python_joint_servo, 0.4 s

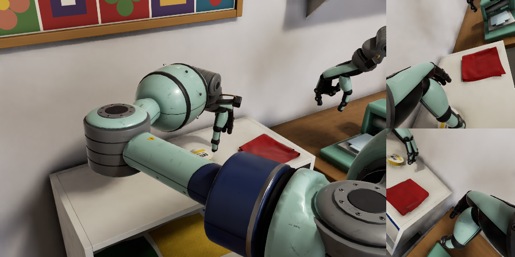R joints 73 74 -65 115 -106 66 -155, 529 -332 129, -1 0 -100, 96 29 -1, 28, tips 15 17 124, 15 76 126, 6 44 74, -10 41 66. L joints 89 24 -92 85 83 -50 9, 608 -16 75, 0 0 -100, -58 82 0, 88, tips 15 4 124, 21 -98 125, 4 -100 125, -13 -101 122. Torso joints 371. Camera -82 498 566, 75 -46 -48, -52 -85 0
right.servo_j([1.271, 1.290, -1.128, 2.005, -1.848, 1.150, -2.701])
right.gripper.move(0.028)
right.move_thumb(0.015, 0.017, 0.124)
right.move_index(0.015, 0.076, 0.126)
right.move_middle(0.006, 0.044, 0.074)
right.move_ring(-0.010, 0.041, 0.066)
left.servo_j([1.555, 0.416, -1.613, 1.489, 1.457, -0.875, 0.154])
left.gripper.move(0.088)
left.move_thumb(0.015, 0.004, 0.124)
left.move_index(0.021, -0.098, 0.125)
left.move_middle(0.004, -0.100, 0.125)
left.move_ring(-0.013, -0.101, 0.122)
torso.move(0.371)

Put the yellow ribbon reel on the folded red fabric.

right.servo_j([1.274, 1.289, -1.127, 2.004, -1.846, 1.153, -2.702])
right.move_index(0.015, 0.076, 0.125)
right.move_middle(0.006, 0.043, 0.074)
right.move_ring(-0.010, 0.040, 0.065)
left.servo_j([1.553, 0.533, -1.596, 1.474, 1.554, -0.882, -0.007])
left.move_thumb(0.015, 0.005, 0.124)
left.move_index(0.021, -0.099, 0.125)
left.move_middle(0.004, -0.098, 0.125)
left.move_ring(-0.013, -0.099, 0.122)
torso.move(0.369)
